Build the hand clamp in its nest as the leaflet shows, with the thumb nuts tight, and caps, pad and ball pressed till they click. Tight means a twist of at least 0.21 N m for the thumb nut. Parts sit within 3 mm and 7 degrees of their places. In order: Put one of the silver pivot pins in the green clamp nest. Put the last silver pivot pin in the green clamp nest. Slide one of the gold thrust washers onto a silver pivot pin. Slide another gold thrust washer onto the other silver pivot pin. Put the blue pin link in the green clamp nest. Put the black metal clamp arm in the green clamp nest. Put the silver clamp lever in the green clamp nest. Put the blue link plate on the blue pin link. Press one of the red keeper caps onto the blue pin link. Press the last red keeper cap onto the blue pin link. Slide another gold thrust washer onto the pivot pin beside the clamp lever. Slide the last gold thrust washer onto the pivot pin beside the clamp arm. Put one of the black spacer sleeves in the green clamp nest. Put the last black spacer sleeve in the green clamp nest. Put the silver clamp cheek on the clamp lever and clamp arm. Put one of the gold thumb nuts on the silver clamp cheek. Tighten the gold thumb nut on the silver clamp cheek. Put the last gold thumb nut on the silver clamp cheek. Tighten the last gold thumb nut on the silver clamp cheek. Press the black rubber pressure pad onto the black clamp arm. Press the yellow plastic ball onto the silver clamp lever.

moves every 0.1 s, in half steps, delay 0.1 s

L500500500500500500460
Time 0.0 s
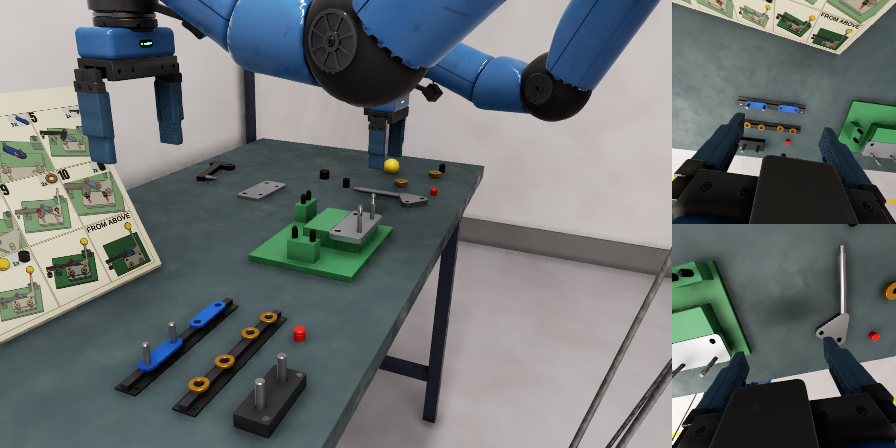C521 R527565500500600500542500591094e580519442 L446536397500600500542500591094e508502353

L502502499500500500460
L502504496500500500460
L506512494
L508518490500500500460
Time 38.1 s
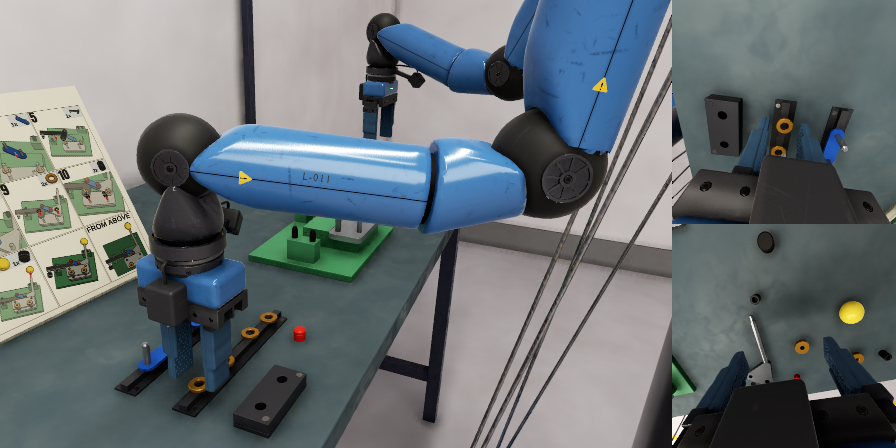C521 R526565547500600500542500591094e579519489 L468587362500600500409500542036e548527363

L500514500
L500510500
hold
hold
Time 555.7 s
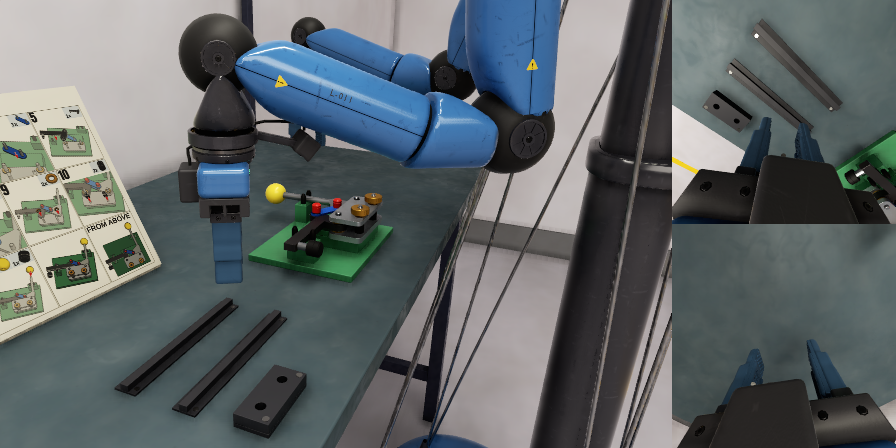C521 R487568541500600500418500442056e556523504 L473566382500600500483500599032e550526396

hold
hold
hold
hold
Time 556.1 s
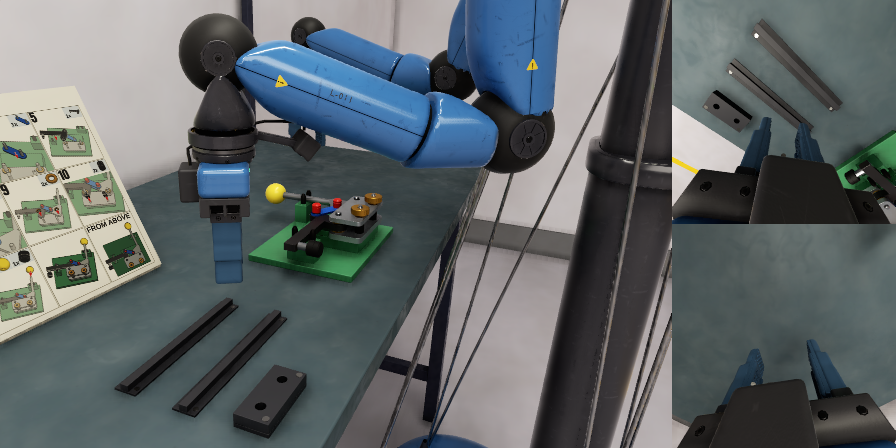C521 R487568541500600500418500442056e556523504 L473566382500600500483500599032e550526396

done
